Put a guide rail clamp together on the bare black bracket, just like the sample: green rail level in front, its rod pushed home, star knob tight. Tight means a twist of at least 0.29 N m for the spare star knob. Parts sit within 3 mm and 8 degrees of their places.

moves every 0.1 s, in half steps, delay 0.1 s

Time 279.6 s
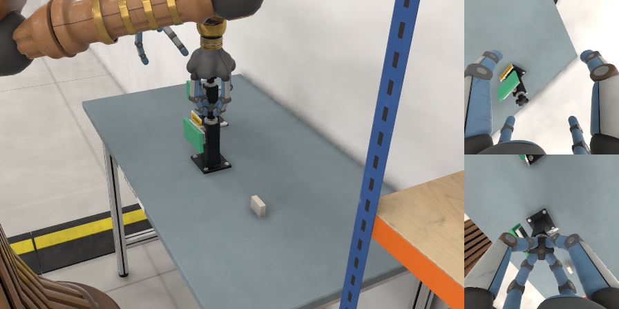C531 R489664582500600500567500426022t500479677i521500677m500521678r479500678e502558484 L453643666546584529454494589195t500610679i610500679m500391679r390500678e338552701

Rt500504498i493501497m499493497r507501497 L488522452503512506500t500491500i490500500m500510500r510500500
Rt500499500i501500500m500501500r499500500 L490536434506516510500t500488500i488500500m500512500r513500500
Rt500499500i501500500r499500500 L494546423506520513500t500490500i488500500m500512500r512500500
Rt500498499i502500499m500501499r499500499 L502556420507524516500t500493500i488500500m500512500r512500500e595516495
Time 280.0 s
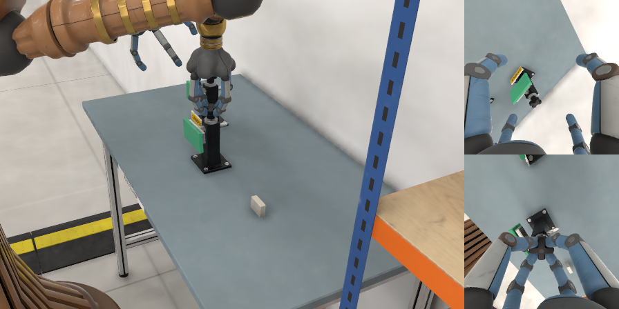C531 R489664582500600500567500426026t500477677i523500678m500523678r477500678e502558484 L452651653543586527465488593174t500597679i597500679m500404679r404500679e350554701

Rt500498499i502500499m500502499r498500499 L508562422507524516500t500495500i488500500m500512500r512500500e605522489
Rt500493500i507500500m500508500r492500500 L508562422507524516500t500495500i488500500m500512500r512500500e607530486
Rt500485502i515500501m500516501r485501501 L503560419507522516500t500493500i488500500m500512500r512500500e609534480
Rt500484502i515500501m500516501r484501501 L492552417505520515500t500492500i488500500m500512500r512500500e605532470
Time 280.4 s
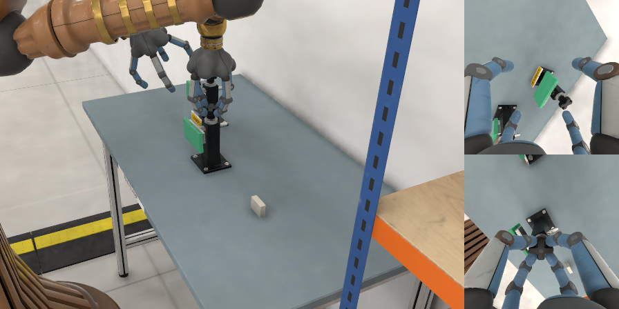C531 R489664582500600500567500426042t500468678i530500678m500530678r469500678e502558484 L453665636538589525485480597151t500590679i582500679m500419679r419500679e373560698

Rt500492501i510500501m500510501r490500501 L482544411505518515500t500491500i488500500m500511500r511500500
Rm500503500r496500500 L473534406505516515500t500491500i495500500m500505500r505500500
L469526406506516513500t500490500i496500500m500504500r504500500
L467520405506514510500t500490500
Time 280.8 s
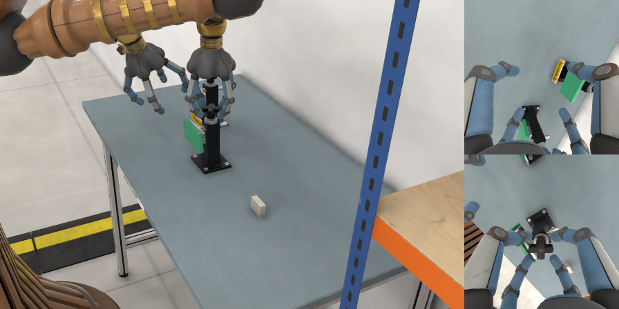C531 R489664582500600500567500426060t500460679i540500679m500540679r460500679e502558484 L448673616532592524500474597130t500578679i572500679m500428679r428500679e395567689

R498498499500498500500 L468516403507514508500t500501500i495500500m500505500r505500500e600524438
R498496499500488500500 L475512400507514504500t500493499i483500498m500517498r516500498e604522424
R498496496501474498500 L483506400507514500500t500496500i500500499m501500500r499500500
R498496496501446498500 L498502404509514496500t500491500i495500500m500505500r505500500
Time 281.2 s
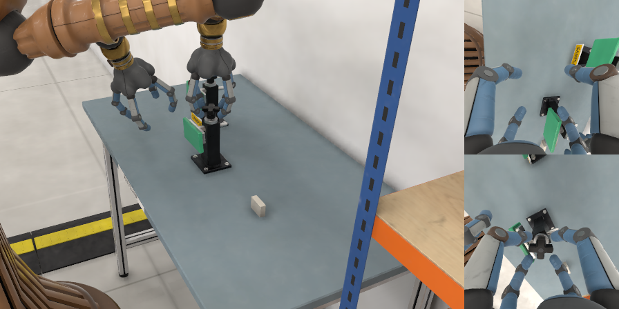C531 R489664582500600500575500433059t500460679i540500679m500539678r460500679e502558484 L443676595532591526511469595112t500570679i562500678m500438678r438500678e418573672

R498496499500418500500e504516498 L512498410510514490500t500500501i509500501m500491501r492500501
R500498500500408500500 L531496423509514484500t500502500
R497500501500406500500e505518496 L545496434509512480500m500494500
R497500501500406500500 L553494445509510477500i502500500
